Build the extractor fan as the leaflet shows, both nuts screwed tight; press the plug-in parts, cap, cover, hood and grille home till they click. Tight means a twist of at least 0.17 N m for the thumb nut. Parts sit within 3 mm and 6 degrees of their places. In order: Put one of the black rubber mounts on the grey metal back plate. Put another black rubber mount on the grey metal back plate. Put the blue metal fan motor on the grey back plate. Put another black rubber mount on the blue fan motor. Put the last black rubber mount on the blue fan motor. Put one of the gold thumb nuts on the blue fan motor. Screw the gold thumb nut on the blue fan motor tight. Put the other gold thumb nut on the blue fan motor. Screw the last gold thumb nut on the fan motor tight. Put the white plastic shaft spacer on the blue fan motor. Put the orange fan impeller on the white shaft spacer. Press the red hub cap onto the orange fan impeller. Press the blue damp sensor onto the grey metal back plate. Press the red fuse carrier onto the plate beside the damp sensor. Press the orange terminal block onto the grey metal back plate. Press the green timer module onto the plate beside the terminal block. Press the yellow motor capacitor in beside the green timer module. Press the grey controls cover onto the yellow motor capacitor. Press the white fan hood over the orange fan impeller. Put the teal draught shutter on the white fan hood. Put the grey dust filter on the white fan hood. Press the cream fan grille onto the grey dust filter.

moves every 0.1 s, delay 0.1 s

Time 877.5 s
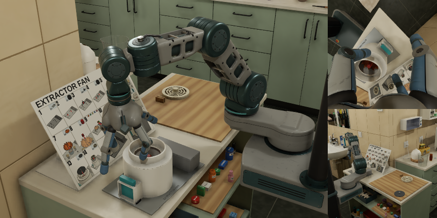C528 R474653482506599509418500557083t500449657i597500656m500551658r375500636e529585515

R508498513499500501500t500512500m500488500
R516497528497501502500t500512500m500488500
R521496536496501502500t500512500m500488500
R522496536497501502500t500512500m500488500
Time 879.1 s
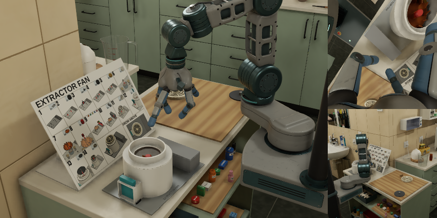C528 R509654538499600500420499559031t500475657i623500639m500525657r377500638e574569559

R526505538
R526505538
R526505538
R525505538
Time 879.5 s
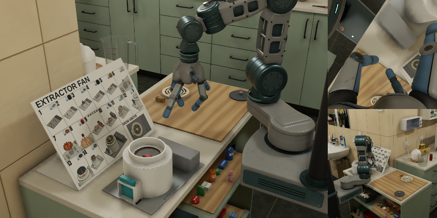C528 R520656554499600500420499559032t500475657i624500638m500526658r376500638e587569564

R525505538
R525505537
R525505537
R526504538
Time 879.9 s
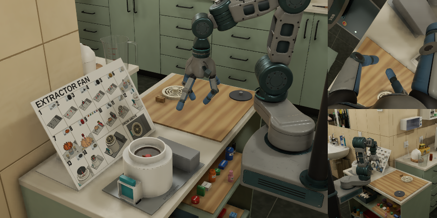C528 R531658570499600500420500559032t500475657i624500638m500526658r376500638e598569565

R526504539
R526504538
R525505538
R525506538
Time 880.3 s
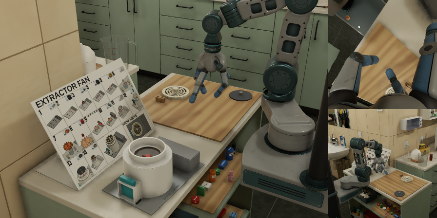C528 R542660587499600500420500559032t500475657i624500638m500526658r376500638e605569564

R525506537
R525505537
R525505538
R525505538
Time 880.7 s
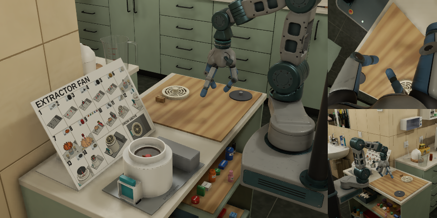C528 R553663603499600500420500559032t500475657i624500638m500526658r376500638e607569564

R525505538
R525505538
R526505538
R526505538
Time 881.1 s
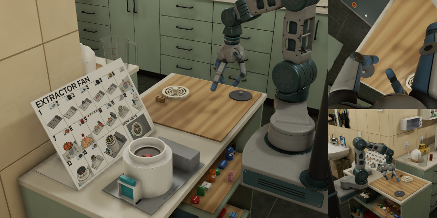C528 R564665620499600500420500559032t500475657i624500638m500526658r376500638e606569569

R523510534
R519517529e499505523
R517520527
R518520526
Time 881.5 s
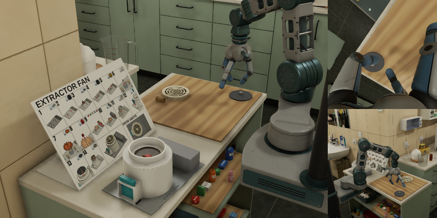C528 R574670634500600499420500559032t500475657i624500638m500526658r376500638e605570578

R517520527
R516519526
R511513516
hold
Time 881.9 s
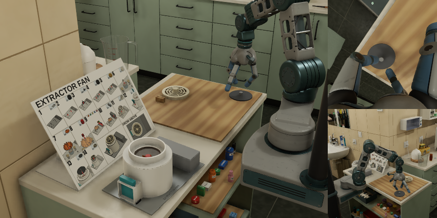C528 R581679645500600500420500560032t500475657i624500638m500526658r376500638e604574588

R500500500
hold
hold
hold
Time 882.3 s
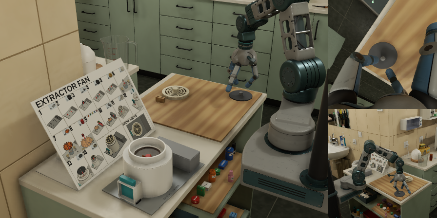C528 R582679645500600500420500560032t500475657i624500638m500526658r376500638e604575589

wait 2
R499505499t500501500m500497499
R499509499t500504498i497500503m500492497r502500502
R499512499t500501500i500500501m500497499r500500501
R500512498t500503499i498500502m500495498r502500502
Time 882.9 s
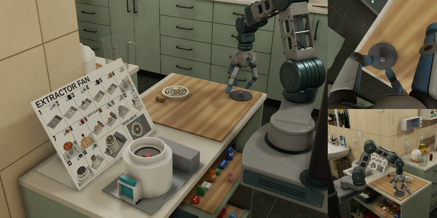C528 R581681645500600500420500560028t500476657i623500639m500523657r377500638e604575590

R500512499t500500501i501500499m500503501r499500499
R499511500t500501500m500499500r501500500
R499507500t500498501i502500498m500503502r498500499
Rt500499501
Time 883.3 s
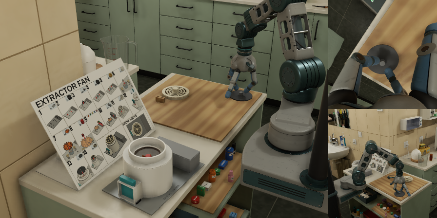C528 R581686645500600500420500560025t500477657i623500639m500521656r377500639e603576592

Ri501500499
hold
hold
R501501500
hold
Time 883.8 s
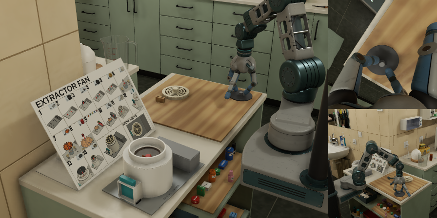C528 R581687645500600500420500560028t500476658i624500638m500523658r376500638e603576593

R501502500
R500502500
R500502500
R501502500
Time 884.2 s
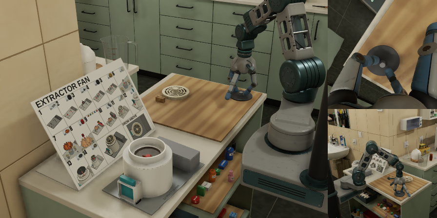C528 R581688645500600500420500560028t500476658i624500638m500523658r376500638e603577593

R501502500
R500502500
hold
R500501500
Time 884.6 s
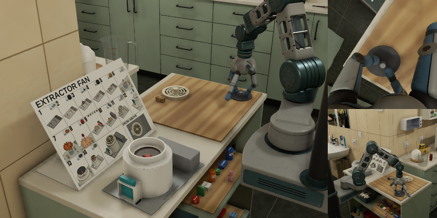C528 R581689645500600500420500560028t500476658i624500638m500523658r376500638e602577594

R500501500
R500502500
hold
R500501499
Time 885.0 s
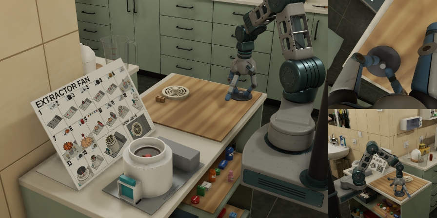C528 R582689645500600500420500560028t500476658i624500638m500523658r376500638e602577594

R500500500
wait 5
R499499499
hold
hold
hold
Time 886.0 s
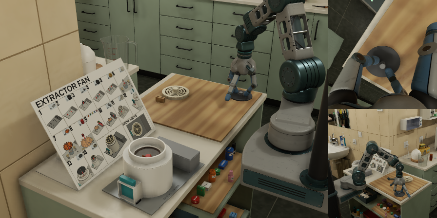C528 R581689645500600500420500560028t500476658i624500638m500523658r376500638e602577594

R500500499
hold
R499501500
hold
hold
